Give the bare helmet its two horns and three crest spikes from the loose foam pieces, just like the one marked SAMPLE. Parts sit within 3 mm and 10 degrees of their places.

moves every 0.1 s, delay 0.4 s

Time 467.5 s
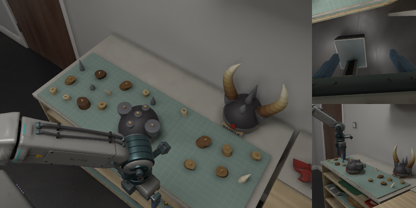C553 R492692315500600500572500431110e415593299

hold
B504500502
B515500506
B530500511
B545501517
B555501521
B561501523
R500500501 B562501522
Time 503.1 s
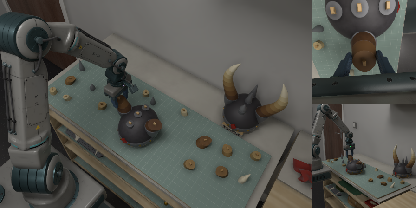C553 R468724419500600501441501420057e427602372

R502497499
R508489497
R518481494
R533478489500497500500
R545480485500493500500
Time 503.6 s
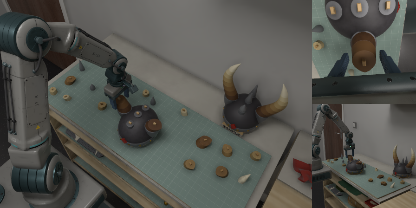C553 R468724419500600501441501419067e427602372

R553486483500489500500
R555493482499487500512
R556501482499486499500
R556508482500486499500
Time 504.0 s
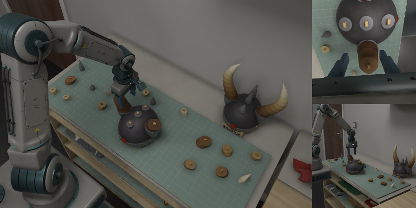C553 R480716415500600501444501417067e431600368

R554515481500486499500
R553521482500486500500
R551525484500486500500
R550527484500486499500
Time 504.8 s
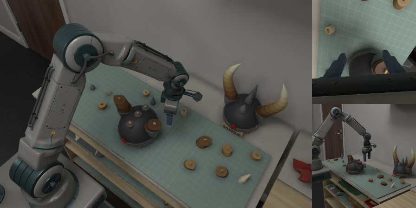C553 R525725400500600501481501402079e461612372

R542529486500486499500
R534527489500487499500
R523522493500490499500
R513517496500493499500
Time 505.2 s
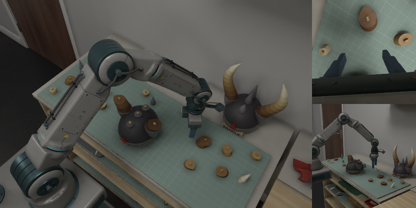C553 R545738393499600500501500400079e479626372

R505509499
hold
R500499500500500500500
hold
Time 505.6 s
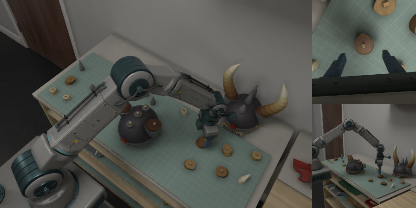C553 R556747390500600500517500401079e488635370

hold
R500512500
R500522501500500500488
R500523501
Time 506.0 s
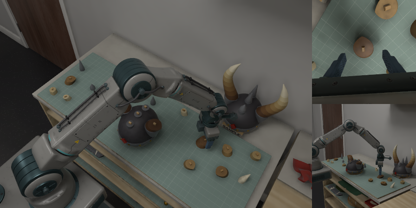C553 R556748390500600500518500402079e489636369

R500515500500500500487
R499508500
R500505500
hold
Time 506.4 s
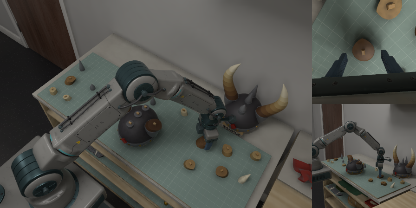C553 R556755390500600500518500402067e491640370

R500501500
R500500500500500499481
hold
hold
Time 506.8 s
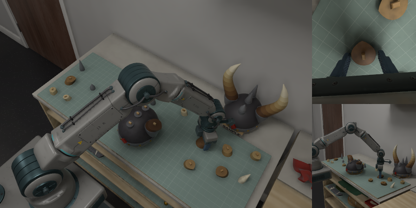C553 R556757390500600500518500402061e492642371

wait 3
R499489500
R496476500
R489462500500504500500
R481456500500509501500
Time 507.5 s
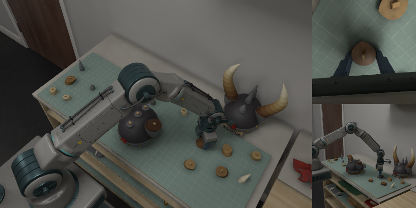C553 R556757390500600500518500402051e491641371

R474453501500514501500
R468454500500517501500
R464455500500519501500
R462457500500519500500
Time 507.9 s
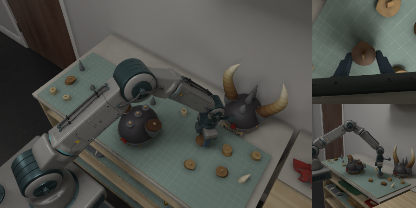C553 R553746390501600500514500401051e485631370

R460461501500519500500
R456465501500518501500
R451474500500518501500
R448484500500519501500
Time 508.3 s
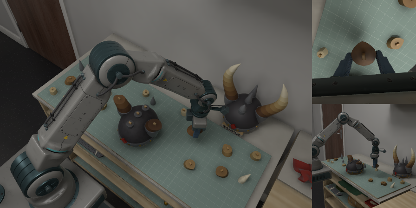C553 R540727390500600500489500401051e469615368

R451498501500519501500
R459509501500518501500
R473516500499515501500
R485515500499511500500
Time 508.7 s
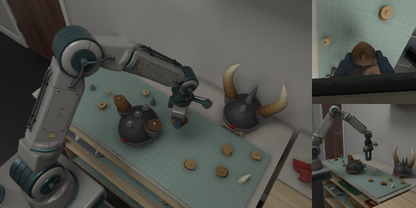C553 R521714390501600501463501407051e451603364

R494510500
hold
hold
hold
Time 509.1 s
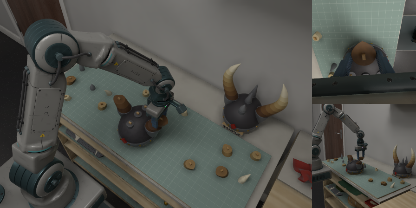C553 R506718390500600500442500418051e445601364

R500500501
R499501502
R498502504501501501500
R498502504
R499503503
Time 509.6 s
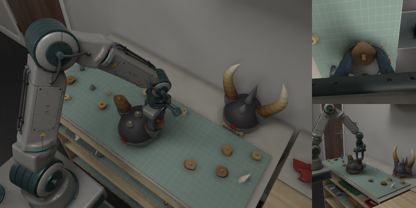C553 R505719390500600500440500420051e445601364

R499504502
R499505501
R500506500
R500506499
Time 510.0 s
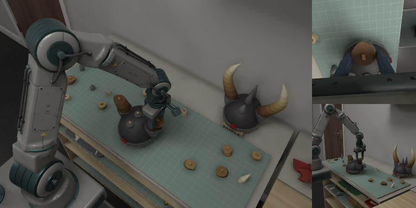C553 R504720392499600500439500420051e446602365

R500506500
R500507500
R500507500
R500506500
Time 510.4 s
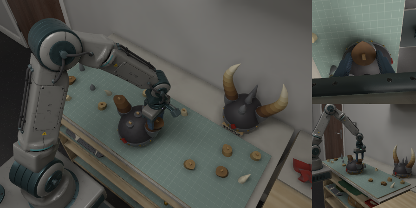C553 R504722392499600501440500420051e447603366

R500506500
R501500500
R500500500
hold
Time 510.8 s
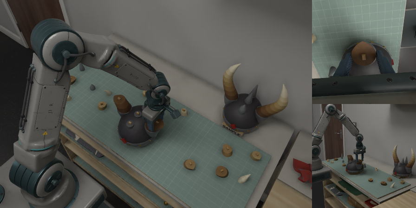C553 R504724392499600501439500420051e447603367

hold
hold
hold
R500501500500500500515
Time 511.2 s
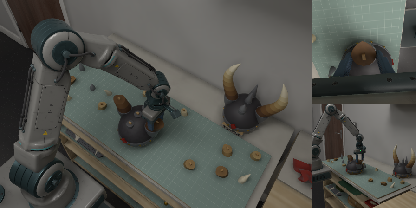C553 R504724392499600500440500420051e447603367

hold
R500500500
R503494498
R507486496
R518481491500498500500
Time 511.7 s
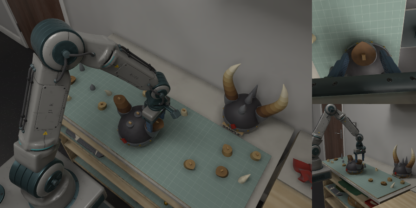C553 R504725392499600500440500420066e447603367

R530482485500495500500
R539487479500489500500
R543493477500484500507
R544500476500482499500
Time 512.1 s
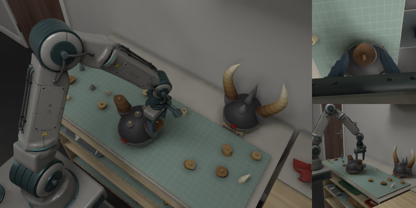C553 R509719389499600500441500419066e447602365

R545506476500481499500
R544512477500480499500
R543517477500480500500
R541522478500481500500
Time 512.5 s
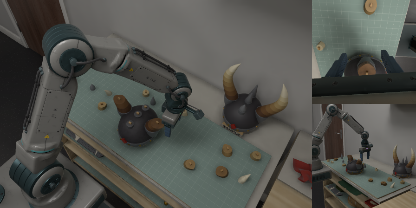C553 R525716381499600500457500409073e457605362

R540525479500481499500
R539526480500481499500
R538527480500481499500
R537528480500480499500
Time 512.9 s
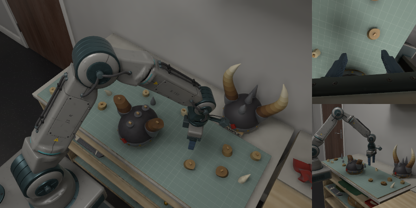C553 R545724371499600500488500401073e472613360

R536529480500480499500
R532528483500481500500
R527526486499481500500
R519522490500484499500
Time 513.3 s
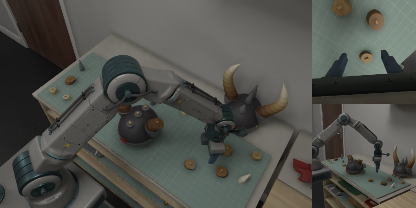C553 R559734363500600500513500401073e487625355

R510517494500487499500
R504511497500492499500
hold
hold
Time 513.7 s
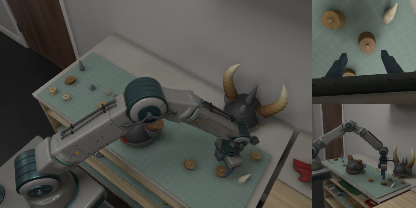C553 R570745357499600500539500408073e498636350

R500499500
hold
R501508500
R501519500500500500488
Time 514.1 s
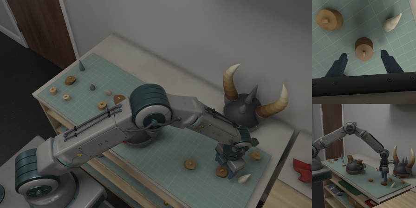C553 R571748357500600500545500411073e500638349

R500522500
R500517500500500500495
R500509500
R500506500
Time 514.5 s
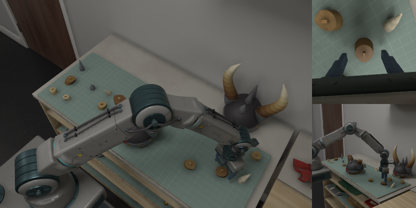C553 R571752357500600500545500411061e501641349

hold
hold
R500500500500500500481
hold
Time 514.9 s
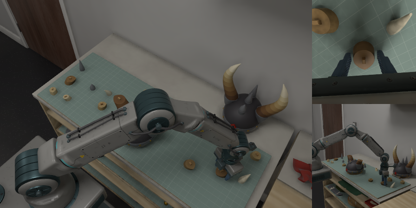C553 R571757357500600500545500411056e502644350

hold
hold
R495490503500501500490
R490479506
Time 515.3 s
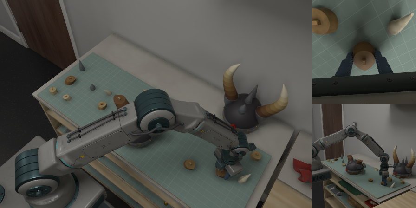C553 R571757357500600500545500411047e502644349

R480469513500503500500
R470466518500507500500
R463465522500510500500
R460466524500512500500
R459468525500514501500
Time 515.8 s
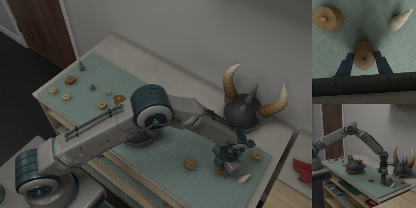C553 R567750359500600500543500410047e498637351

R459469525500514501500
R458470525500514501500
R457470525500514501500
R457471526500514501500
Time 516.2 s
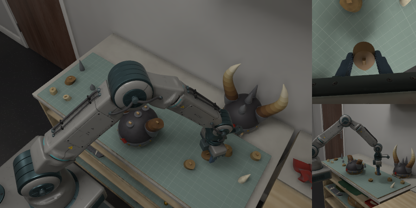C553 R549734370501600500525500403047e484621357

R457472527500513501500
R457474527500513500500
R456475527500513500500
R454478527500514501500
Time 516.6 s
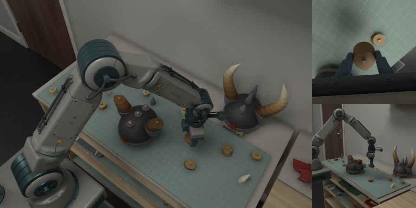C553 R534723379500600500507500400047e467610360

R454481528500514501500
R453485529500514501500
R452489529500513500500
R451494529500513500500
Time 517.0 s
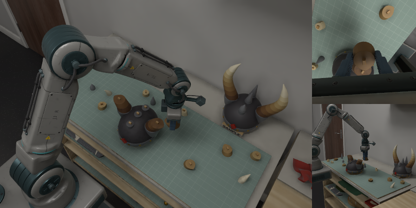C553 R515713391500600500488500401047e451601360

R451498530500514501500
R451503530500514501500
R453506530501514500500
R456509526501514500500
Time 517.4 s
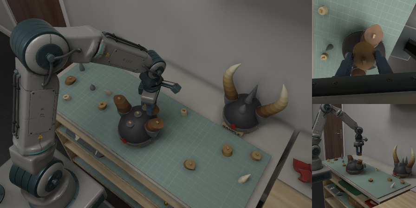C553 R495708403501600500469500405047e439597359

R463510522500513501500
R474512516500511501500
R484512511500508500500
R492507505
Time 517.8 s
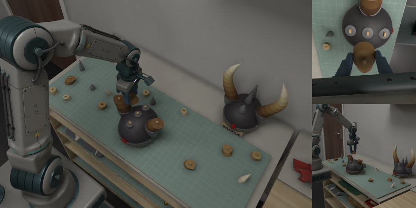C553 R475710414501600500450500413047e431597361

hold
R500500499
hold
R500500500
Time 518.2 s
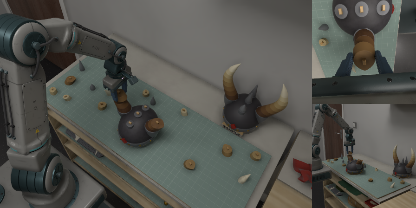C553 R467714420501600500440500420047e428598365

R498501501
R496502502
R496503502
R497503501
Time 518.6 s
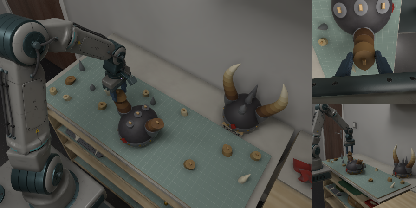C553 R467714419500600500440500420047e428598365

R499505500
R499506500
R500506500
R500505500e498502505
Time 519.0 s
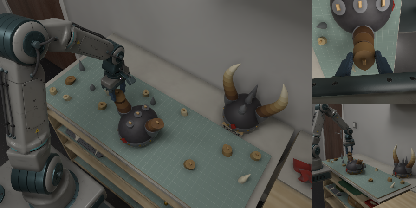C553 R466716420500600500440500420047e428599366

R501507499
R501509499
R501500500500500500500
R500493500
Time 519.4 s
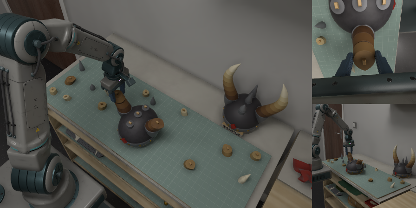C553 R466717420500600500441500420047e428599367

hold
hold
hold
hold
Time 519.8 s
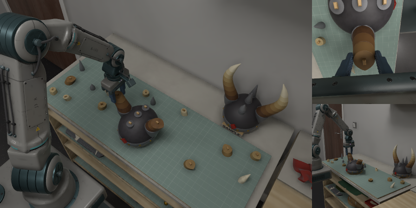C553 R466717420500600500441501420047e427599367

R501500499
R501502499
R501504499
R501505500
R501506500
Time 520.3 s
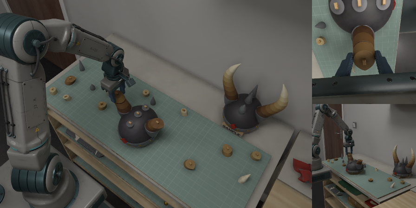C553 R466717420500600500441501420047e427599367

R501506499
R501506499
hold
R501500500
